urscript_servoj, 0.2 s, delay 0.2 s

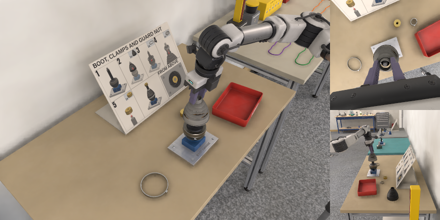R joints 57 100 -80 100 -89 96 -100, 774 -78 1078, 16 -12 -98, -59 -80 0, 28. Torso joints 688. Base. Camera 723 601 1674, 16 -70 -69, -98 -21 -2
servoj([0.9956, 1.7489, -1.3906, 1.7448, -1.5590, 1.6808, -1.7500])
rq_move(189)
set_torso([0.688])
set_base([0.000, 0.000, 0.0000])

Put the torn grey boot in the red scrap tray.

servoj([0.9854, 1.8412, -1.2808, 1.6552, -1.4672, 1.7836, -1.8034])
rq_move(255)
set_base([0.000, 0.000, -0.0001])
